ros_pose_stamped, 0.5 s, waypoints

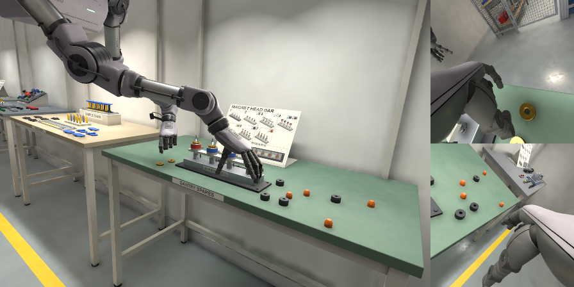R 622 8 983, 0 0 -100, 100 0 0, 96, tips 15 -12 123, 26 105 124, 5 106 125, -16 106 122, -40 102 103. L 227 297 926, 0 0 -100, -42 91 0, 29, tips 16 -16 108, 24 -77 110, 5 -44 74, -11 -40 66, -27 -38 59. Base. Camera 756 -685 1235, -28 93 -23, 95 30 5
right_pose: {position: {x: 0.6224, y: 0.0084, z: 0.9835}, orientation: {x: -0.707, y: -0.707, z: 0.000, w: 0.001}}
right_gripper: {position: 0.0960}
right_thumb: {thumb_x: 0.0150, thumb_y: -0.0120, thumb_z: 0.1231}
right_index: {index_x: 0.0259, index_y: 0.1054, index_z: 0.1244}
right_middle: {middle_x: 0.0050, middle_y: 0.1062, middle_z: 0.1253}
right_ring: {ring_x: -0.0161, ring_y: 0.1062, ring_z: 0.1217}
right_little: {little_x: -0.0397, little_y: 0.1020, little_z: 0.1032}
left_pose: {position: {x: 0.2268, y: 0.2969, z: 0.9265}, orientation: {x: 0.215, y: -0.977, z: 0.000, w: 0.001}}
left_gripper: {position: 0.0289}
left_thumb: {thumb_x: 0.0158, thumb_y: -0.0162, thumb_z: 0.1084}
left_index: {index_x: 0.0236, index_y: -0.0765, index_z: 0.1097}
left_middle: {middle_x: 0.0050, middle_y: -0.0437, middle_z: 0.0738}
left_ring: {ring_x: -0.0113, ring_y: -0.0401, ring_z: 0.0658}
left_little: {little_x: -0.0271, little_y: -0.0377, little_z: 0.0595}
base: {forward: 0.0000, left: 0.0000, turn_left: 0.000}

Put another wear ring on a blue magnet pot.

right_pose: {position: {x: 0.6225, y: 0.0082, z: 0.9835}, orientation: {x: -0.707, y: -0.707, z: 0.000, w: 0.000}}
left_pose: {position: {x: 0.2038, y: 0.3068, z: 0.9018}, orientation: {x: 0.216, y: -0.976, z: -0.001, w: 0.002}}
left_gripper: {position: 0.0288}
left_thumb: {thumb_x: 0.0149, thumb_y: -0.0160, thumb_z: 0.1084}
left_index: {index_x: 0.0234, index_y: -0.0766, index_z: 0.1097}
left_middle: {middle_x: 0.0050, middle_y: -0.0431, middle_z: 0.0735}
left_ring: {ring_x: -0.0115, ring_y: -0.0404, ring_z: 0.0651}
left_little: {little_x: -0.0271, little_y: -0.0377, little_z: 0.0596}
base: {forward: -0.0004, left: 0.0000, turn_left: 0.000}
